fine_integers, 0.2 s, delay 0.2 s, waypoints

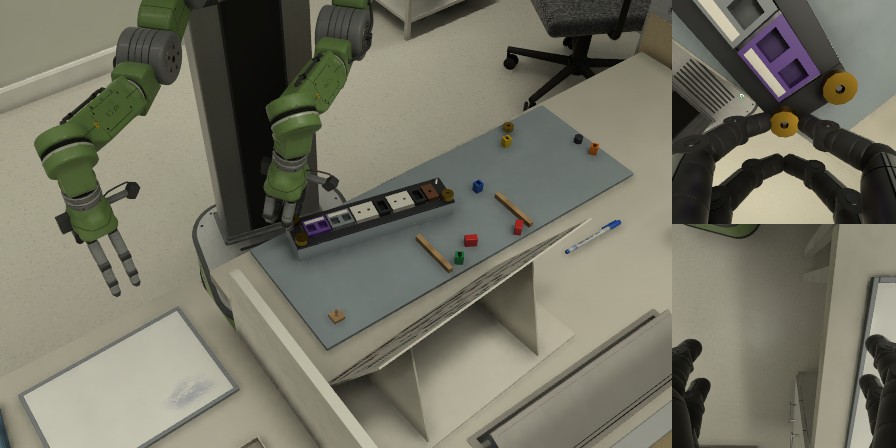R 407 -428 92, 0 0 -100, 97 25 0, 126, tips 18 -74 147, 18 74 147, -18 74 147, -18 -74 147. L 411 -101 67, -9 -11 -99, 78 -62 0, 18, tips 19 17 145, 18 -17 145, -18 -6 143, -18 6 143. Base. Camera 1370 -361 1129, -63 24 -74, 37 93 -2
40742,-42828,9169,19174,24874,40,12610,1842,-7385,14667,1842,7369,14672,-1842,7369,14672,-1842,-7367,14672,41134,-10057,6676,27738,13346,-1989,1803,1899,1696,14530,1842,-1707,14539,-1842,-560,14298,-1842,567,14302,0,0,0

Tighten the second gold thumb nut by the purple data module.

40715,-42802,9194,19142,24841,-10,12610,1842,-7381,14669,1842,7362,14675,-1842,7362,14675,-1842,-7362,14675,40483,-8979,6722,31230,2122,-2179,2041,1907,1904,14541,1842,-1848,14557,-1842,-660,14299,-1842,667,14303,-8,29,4
